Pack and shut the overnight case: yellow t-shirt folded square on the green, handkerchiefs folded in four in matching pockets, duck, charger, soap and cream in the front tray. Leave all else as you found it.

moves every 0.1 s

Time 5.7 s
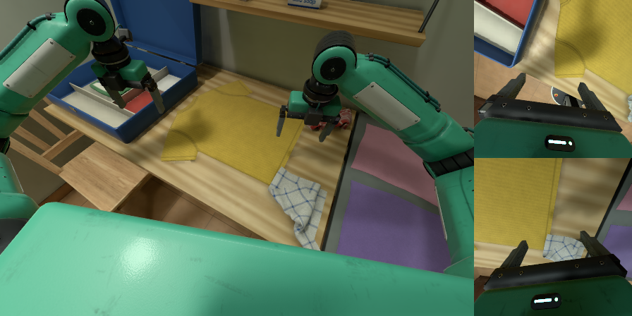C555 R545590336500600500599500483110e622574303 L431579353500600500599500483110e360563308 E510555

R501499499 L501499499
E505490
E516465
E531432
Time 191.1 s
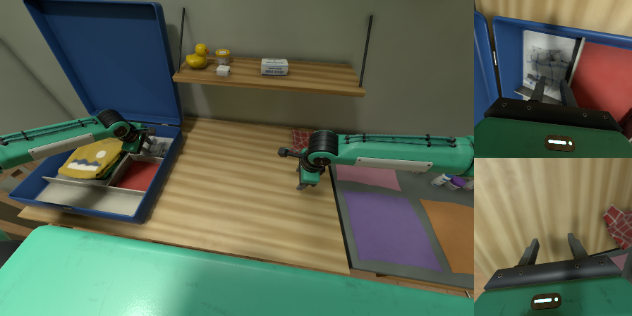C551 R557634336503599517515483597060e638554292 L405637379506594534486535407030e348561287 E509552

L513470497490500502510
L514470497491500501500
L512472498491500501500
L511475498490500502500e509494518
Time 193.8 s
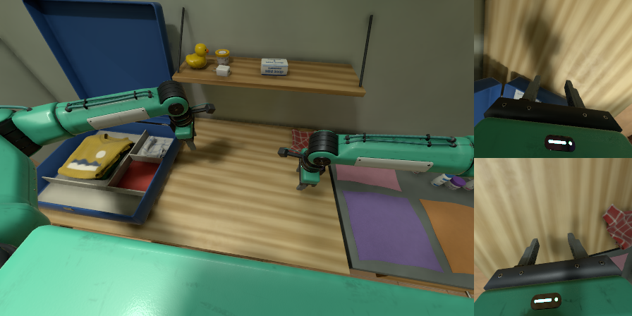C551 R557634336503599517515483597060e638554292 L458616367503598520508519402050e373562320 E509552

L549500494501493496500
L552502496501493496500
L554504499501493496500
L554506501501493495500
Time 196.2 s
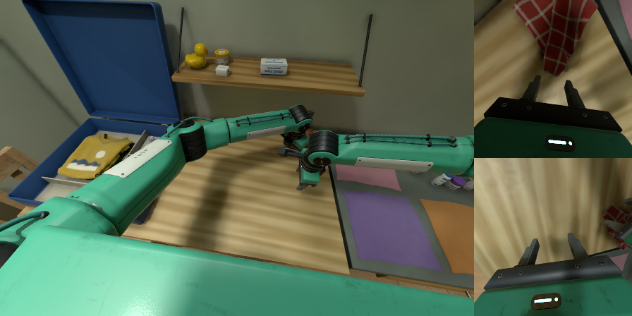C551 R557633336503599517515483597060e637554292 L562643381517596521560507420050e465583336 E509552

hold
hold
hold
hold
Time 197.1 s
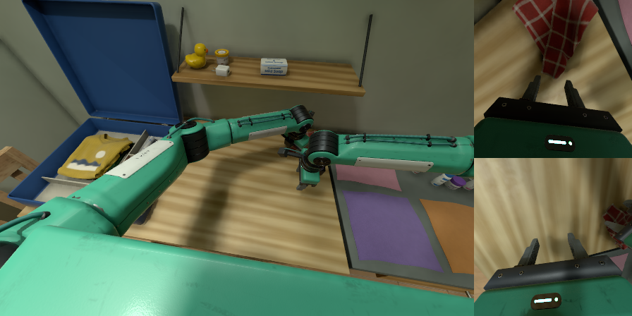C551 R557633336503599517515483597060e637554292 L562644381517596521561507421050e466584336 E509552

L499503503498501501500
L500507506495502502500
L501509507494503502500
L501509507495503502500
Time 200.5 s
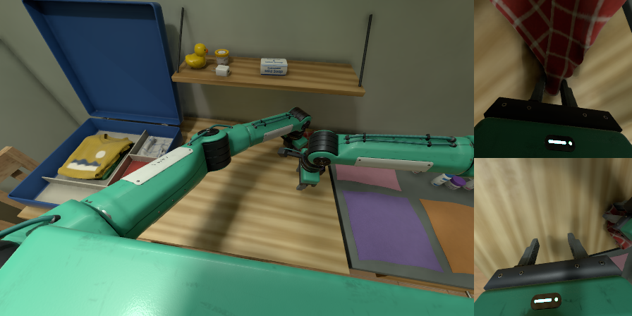C551 R557633336503599517515483597060e637554292 L564656387512599508555500416030e482584329 E509552

hold
hold
L498500498500500500495
hold
hold
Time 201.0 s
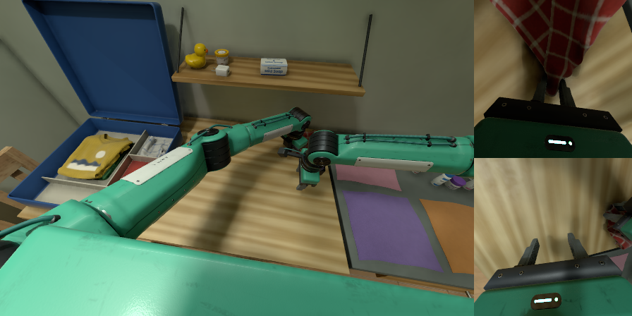C551 R557633336503599517515483597060e637554292 L563656386512599508555500416025e481584329 E509552

hold
L499500499500500500495
hold
hold
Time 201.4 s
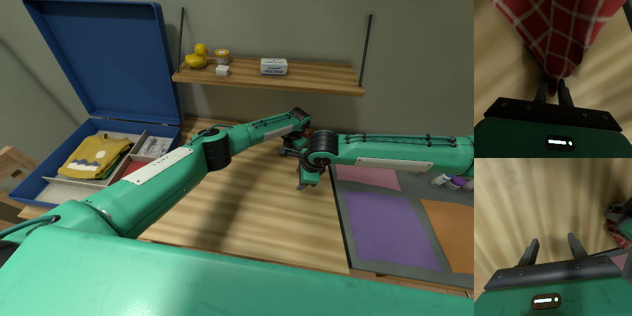C551 R557633336503599517515483597060e637554292 L564656387512599508555500416020e482584329 E509552

hold
L499500499500500499494
hold
hold
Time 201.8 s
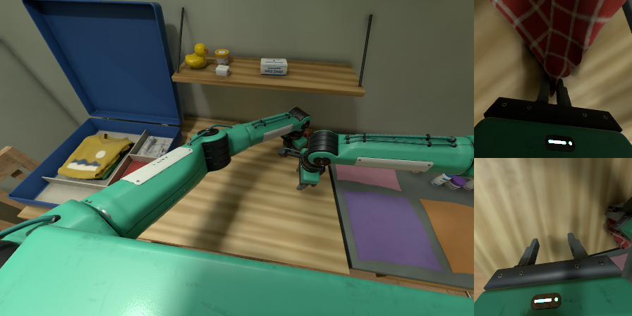C551 R557633336503599517515483597060e637554292 L564656387512599508555500416014e482584329 E509552

hold
L499500498500500500496
hold
L499500498
hold
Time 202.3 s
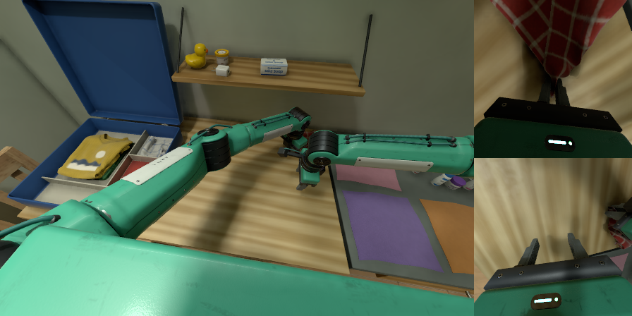C551 R557634336503599517515483597060e637554292 L563656387512599508555500416011e482584329 E509552

L499500498500500500497
hold
hold
hold
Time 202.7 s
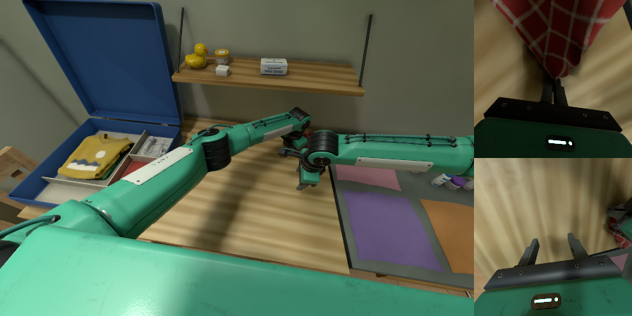C551 R557633336503599517515483597060e637554292 L563656387512599508555500417005e482584329 E509552

L499500498500500499495
hold
hold
hold
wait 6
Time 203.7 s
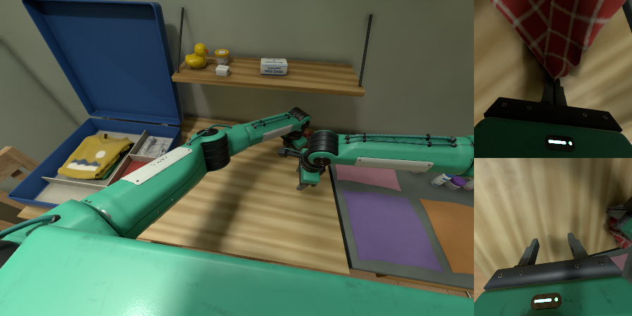C551 R557633336503599517515483597060e637554292 L563656387512599508555500417003e481585329 E509552

L494496495501501499500e488500506
L488493492503502499500
L483491492503502498500
L483490490502502498500
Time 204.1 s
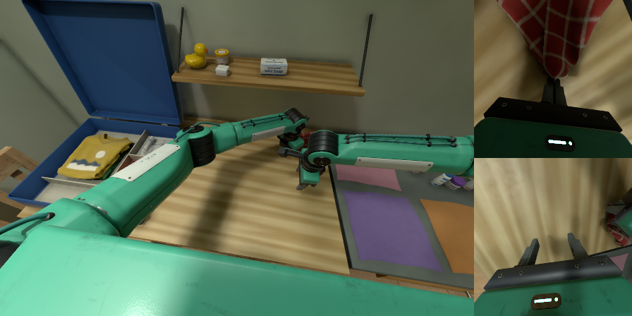C551 R557633336503599517515483597060e637554292 L558653384514598511553502415003e471586333 E509552

L484491490503503498500
L484492489503503498500
L483493489503502498500
L481494489502502498500
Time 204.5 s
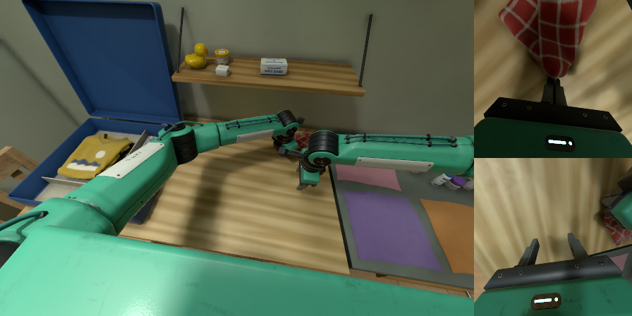C551 R557633336503599517515483597060e637554292 L552650379518597516550505414003e457587337 E509552

L479495489501504499500
L478495488500505501500
L478496487500506501500e477498503
L477496486500506501500e476497503
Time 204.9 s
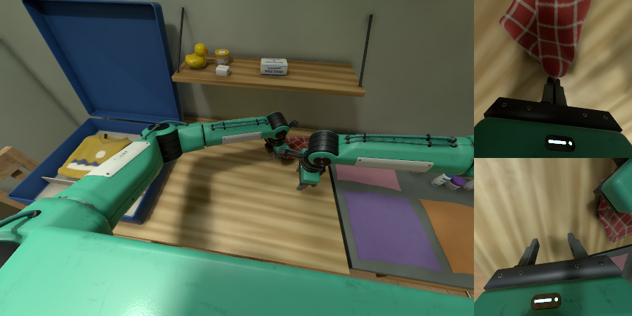C551 R557634336503599517515483597060e638554292 L543649374518597515543506410003e445588338 E509552

L475497485499506502500
L473498485499506502500
L472498486499507502500
L471497486499507501500
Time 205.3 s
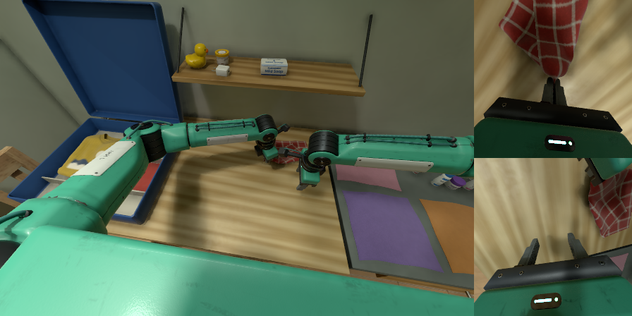C551 R557634336503599517515483597060e638554292 L531648368517598512535506406003e434587339 E509552

L470497486500506501500
L470497486500506502500
L472498486499506502500
L473498487499506502500e475495497
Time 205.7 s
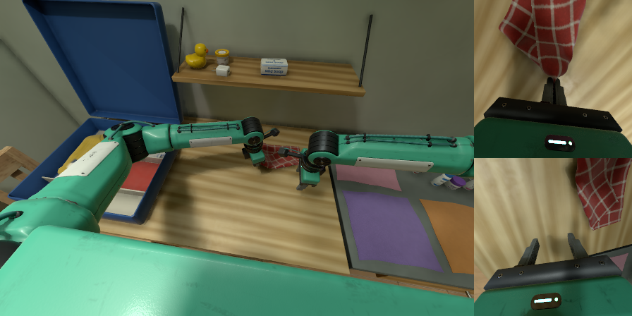C551 R557634336503599517515483597060e638554292 L519647363516598511526506404003e421587337 E509552

L473498489499506501500e476494497
L472498490499507501500
L471498491499507501500
L470498493499507502500
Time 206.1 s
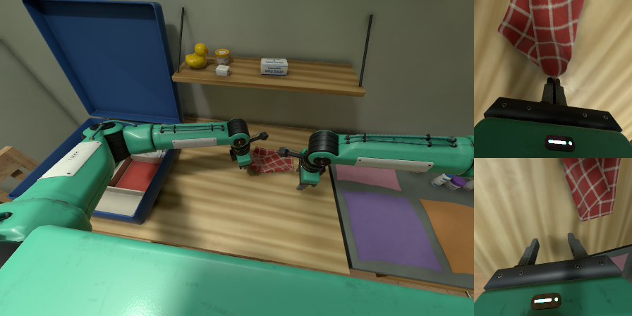C551 R557633336503599517515483597060e638554292 L507647359516598508516505401003e410584335 E509552

L469499493499506502500
L468499492499506501500
L466499493499507501500
L466499494499507501500
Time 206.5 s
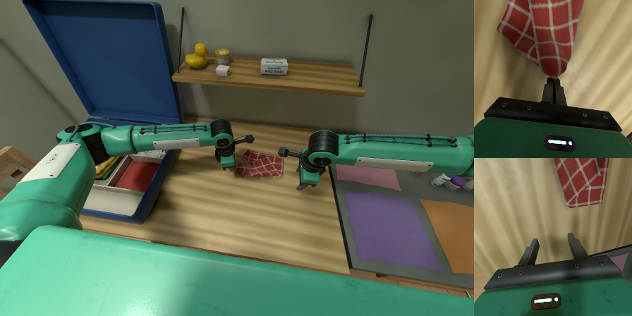C551 R557633336503599517515483597060e638554292 L493646356514599505507504400003e397582331 E509552

L466499494498507501500
L468499494498506501500e475491489
L469499495499506502500
L471498495499507502500
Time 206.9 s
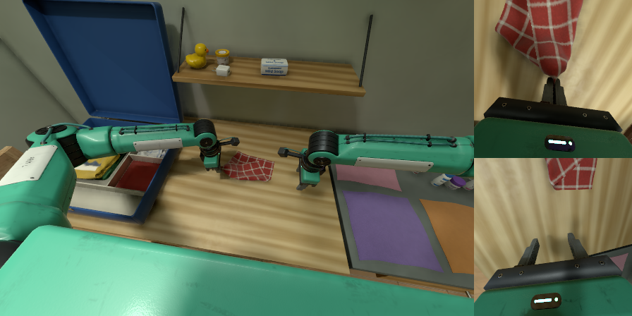C551 R557633336503599517515483597060e638554292 L480646354513599502497503400003e386579326 E509552

L473498495499507501500
L475498495499507501500
L478499494499507501500
L482499495499506501500
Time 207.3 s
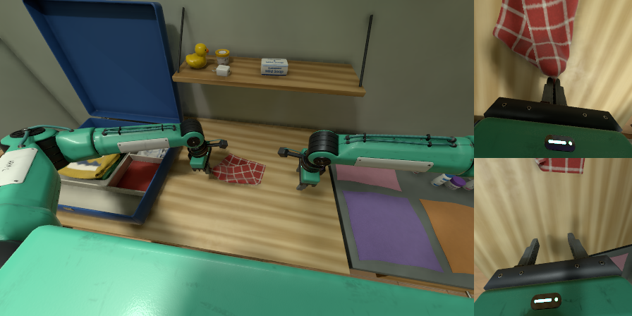C551 R557633336503599517515483597060e638554292 L469646352511599499487501401003e378576321 E509552

L489500496
L497499498
hold
hold
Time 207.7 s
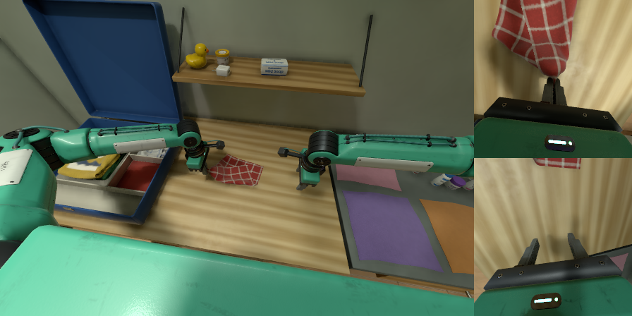C551 R557633336503599517515483597060e638554292 L468646352511599499485500401003e376576319 E509552

hold
hold
L501499499
L502499499
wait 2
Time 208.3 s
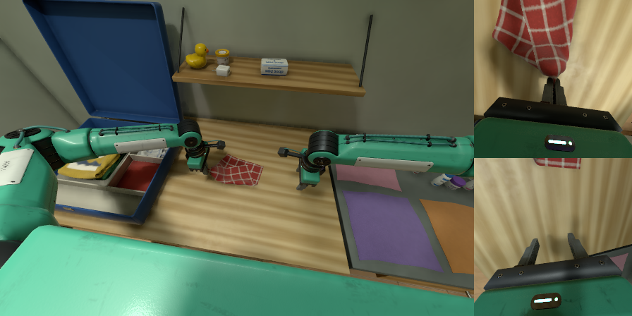C551 R557633336503599517515483597060e638554292 L468646352511599499485500401003e376576320 E509552

hold
R499498500500500506500 L505490501
R498496501500499512496 L510480502499501499500
R499496501500499514500 L514474502499501498500
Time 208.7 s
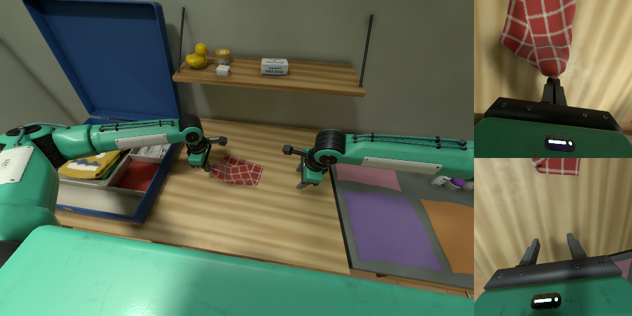C551 R557633336495599516516485598057e641555289 L470642352512599498485500401003e378575321 E509552

R498495501500499514500 L514473502
R497495501499499513500 L514473502500500499500e509490510
R496495501499499513494 L514473502500500498500e509488510
R496495501500499514500 L514472502500500498500
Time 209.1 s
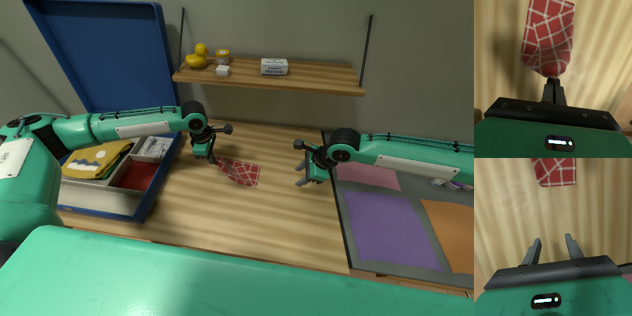C551 R555631337473595515517490598050e646557281 L477629354515599498485500401003e380570325 E509552

R496495501500499514500 L513471500500500498500
R495495501499499514500 L512470500
R495495501499499513500 L511470501499500498500
R495495501500499513500 L510471500
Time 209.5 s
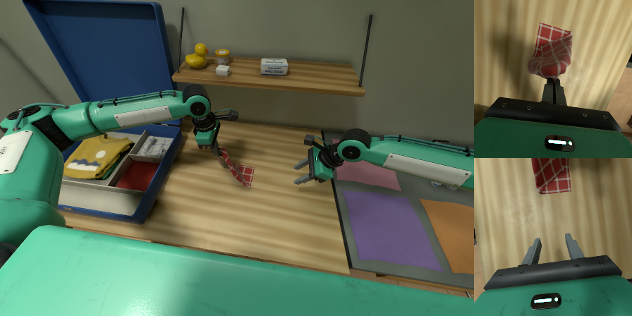C551 R553629338454588513517494598050e649560275 L482616355517598497485500401003e383566328 E509552

R495495501501499513500 L509471499500500498500
R493495501501499512500 L507470498500500497500
R492496501501499511500 L506469497499500497500
R490495502501499511500 L505467496499500497500
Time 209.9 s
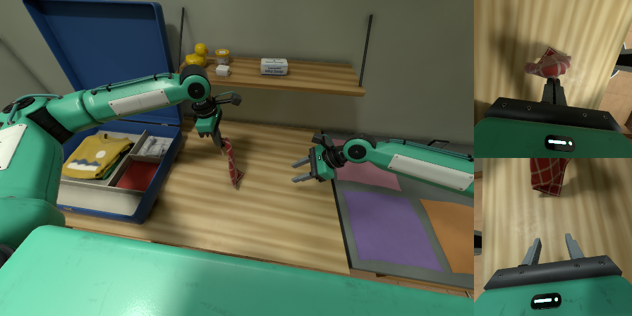C551 R550627339439578514517496599050e651564271 L485603354521598497485500401003e385562330 E509552

R490495501501500511500e500507497 L506467495500501497500e503485504
R490494501501500511500e500508497 L505466494500501497500
R489495501501499511500e499511498 L505466493499500497500
R489495501501499511500e498512499 L504468493499500497500
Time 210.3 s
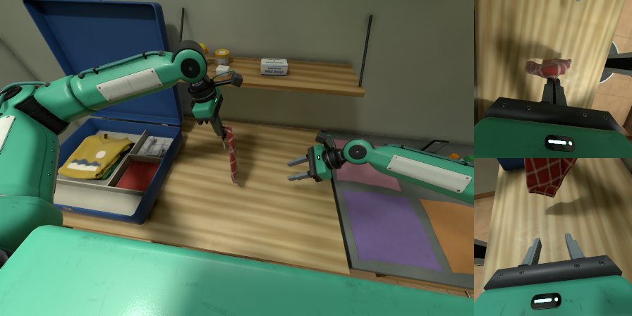C551 R546626340427567514516497599050e651568269 L488589352525597496485500401003e386556331 E509552

R489495502501500511500 L504469493500500497500
R490496501501500511500 L503471493500500497500
R491496501501499512500 L502472493499500497500
R492497501501499511500 L502476494499501497500
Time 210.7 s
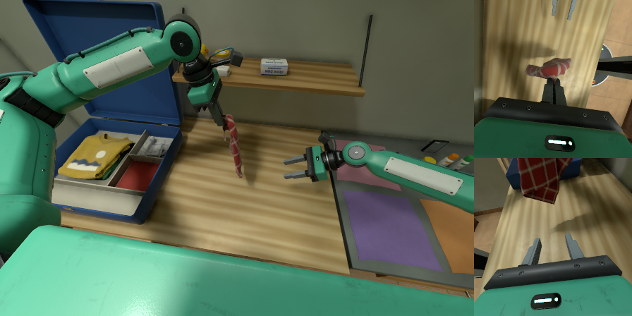C551 R542624341416553514516499599050e651574268 L489577349529596496485500401003e386551331 E509552

R493497500501500510500 L502480496
R496498500500500506500 L501488497500500498500
R499499499500500503500
hold
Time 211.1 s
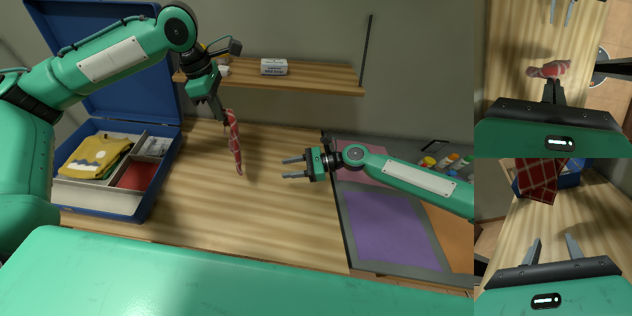C551 R540624341413546514516500599050e650578266 L489573349531595496485500401003e386549331 E509552

L499500499
hold
hold
R499500499
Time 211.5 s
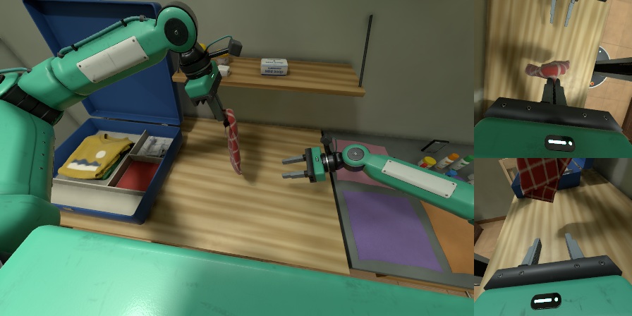C551 R540624341412546514516500599050e650578266 L489573349531595495485500401003e386550331 E509552

hold
hold
R499499498
hold
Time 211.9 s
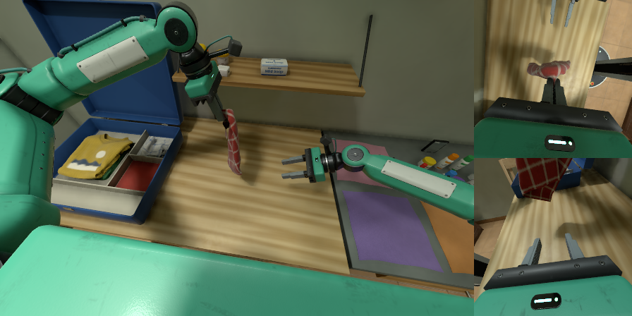C551 R540624341412546514516500599050e650579266 L489573349531595495485500401003e386550331 E509552

hold
hold
hold
hold
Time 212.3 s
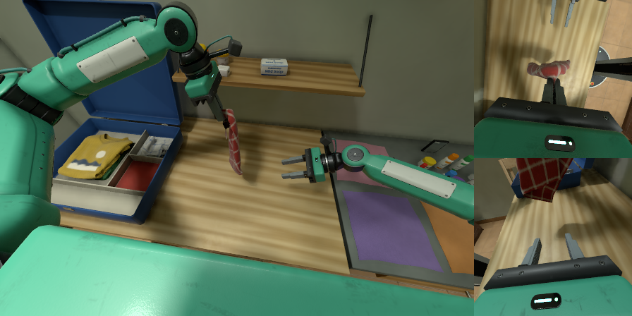C551 R540624341412546514516500599050e650578266 L489573349531595495485500401003e386550331 E509552

hold
hold
hold
hold
hold
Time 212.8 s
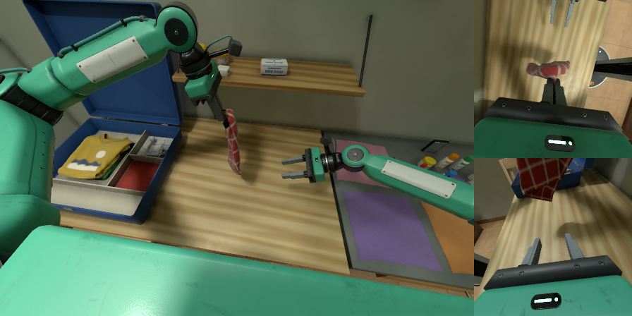C551 R540624341412546514516500599050e650578266 L489573349531595495485500401003e386550331 E509552

hold
hold
hold
hold
R503499500500500496500 L509504501500499500500
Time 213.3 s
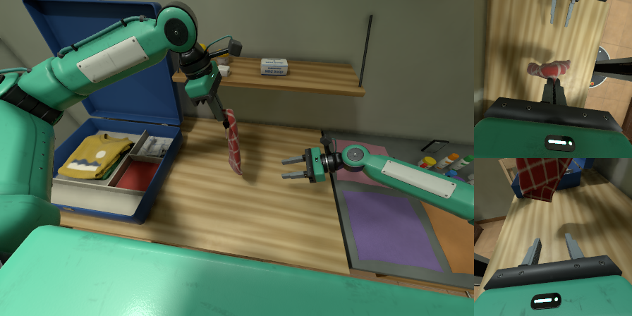C551 R540624341413547514516500599050e650578266 L490573349531595496485500401003e386550331 E509552

R507499500499500493500 L518509503500497500500
R509499501498500492500 L523513504500496500500
R509500501498500492500 L523514504500497500500
R508498501499500492500e501486506 L523514505500497500500
